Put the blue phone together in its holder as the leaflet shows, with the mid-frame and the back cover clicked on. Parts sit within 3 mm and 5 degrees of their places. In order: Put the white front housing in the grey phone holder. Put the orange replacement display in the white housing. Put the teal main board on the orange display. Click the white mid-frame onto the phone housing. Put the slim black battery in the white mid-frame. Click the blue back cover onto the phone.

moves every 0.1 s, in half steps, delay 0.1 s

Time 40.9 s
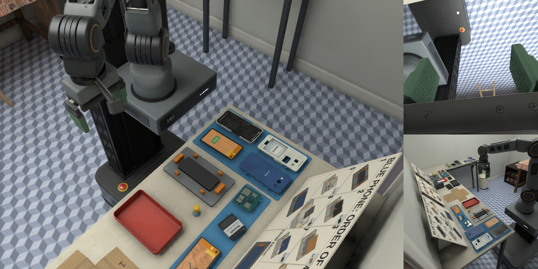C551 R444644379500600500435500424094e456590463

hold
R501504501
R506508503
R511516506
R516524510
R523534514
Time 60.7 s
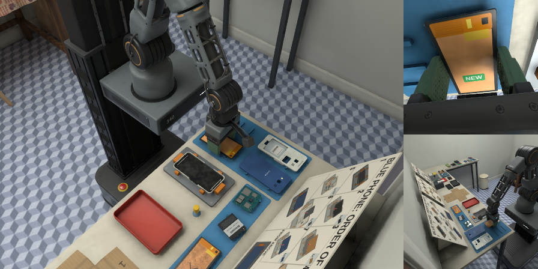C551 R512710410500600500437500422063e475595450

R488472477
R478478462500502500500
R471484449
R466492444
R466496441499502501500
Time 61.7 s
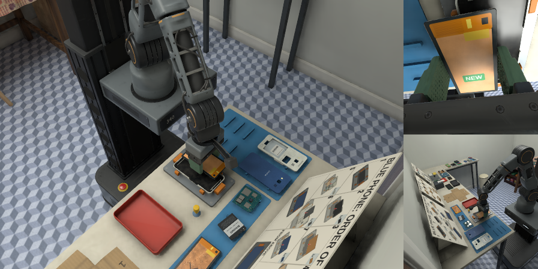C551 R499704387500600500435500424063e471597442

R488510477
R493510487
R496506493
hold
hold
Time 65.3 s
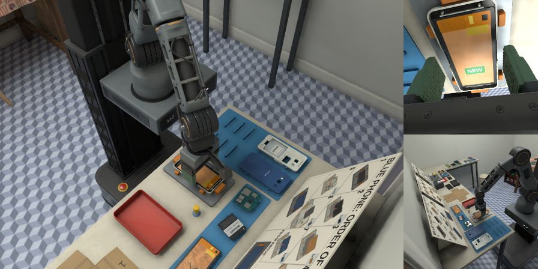C551 R498704382499600500435499424077e472598439

R553494466500496500500
R562500463
R566502461500496500500
R568504463500496500500
R566506464500496500500
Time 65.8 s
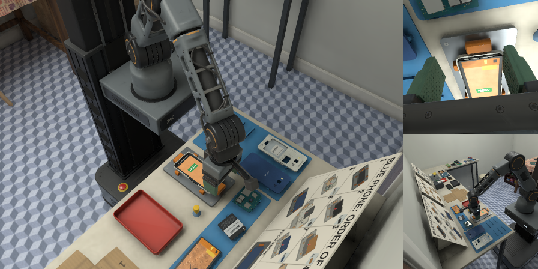C551 R514704372499600500437499422077e480605431

R558510467499496499500
R548512471499496499500
R541518476
R532524481501498499500
R520520489
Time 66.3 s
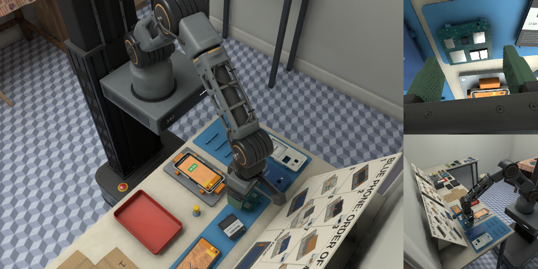C551 R527708364499600500439500420077e488613424

R511514494
R504508499
hold
R500500500
hold
R500500500
R500502500
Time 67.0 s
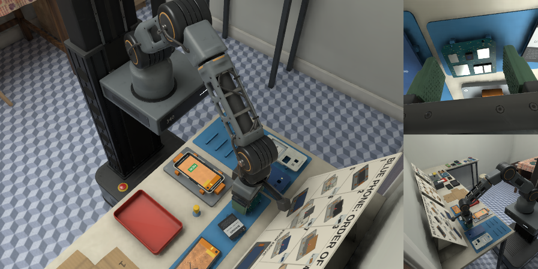C551 R529710364500600500440500420077e489615423

R499506499
R499508499
R499506499
R499506501
R499506501
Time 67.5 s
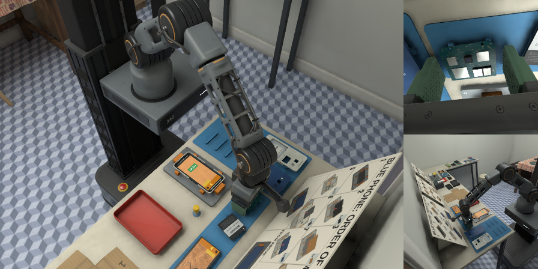C551 R528711364500600500440500420077e489615422

R500504500
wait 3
R500500500500500500496
R501498501
hold
R503498500
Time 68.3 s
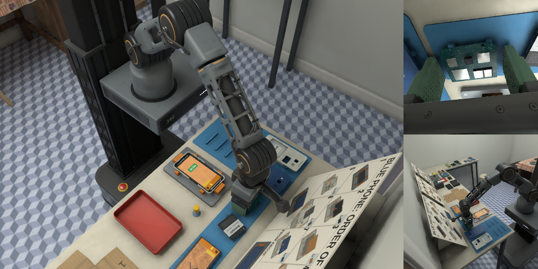C551 R528712364500600500440500420073e489615422

R501498499500500500497
hold
hold
hold
R500500500500500500496
hold
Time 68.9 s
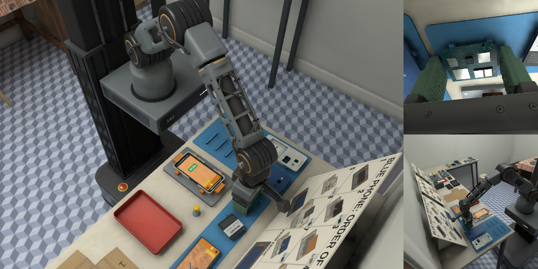C551 R529712364500600500440500420066e489616422

R500500500500500500496
hold
R500500500500500500496
hold
hold
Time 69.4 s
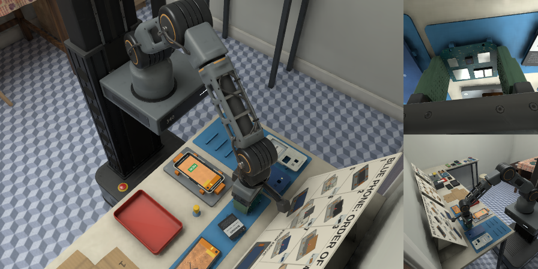C551 R529712364500600500440500420063e489616422

hold
R500492500
R499482501
R493474504
R485472510
R469476517500502500500
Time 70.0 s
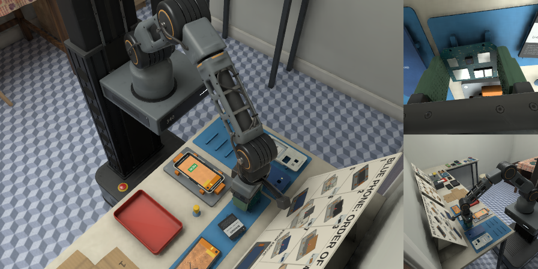C551 R527707365500600500440500420063e487612425

R452482523500504500500
R442490527500506500500
R441496529500506500500
R442500530
R444500529501504501500
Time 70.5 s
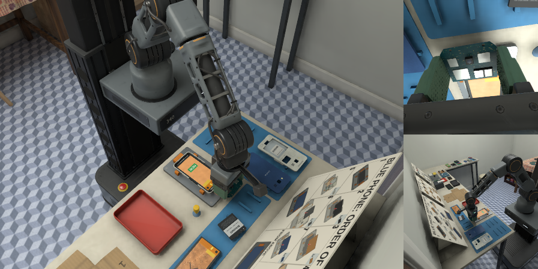C551 R513705372500600500436500423063e479604431

R451502524
R461508520499504501500
R473510513
R483510509
hold
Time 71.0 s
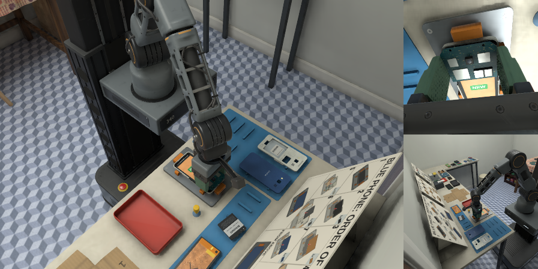C551 R503706377500600499434499424063e475601434

hold
R500500500
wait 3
R500502500
hold
hold
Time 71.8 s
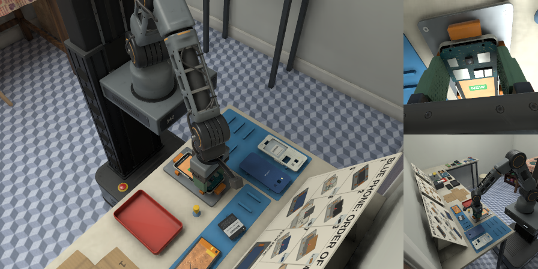C551 R503707377499600499434499424063e475601434

hold
R499500499
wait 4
R500502500
hold
R503502500
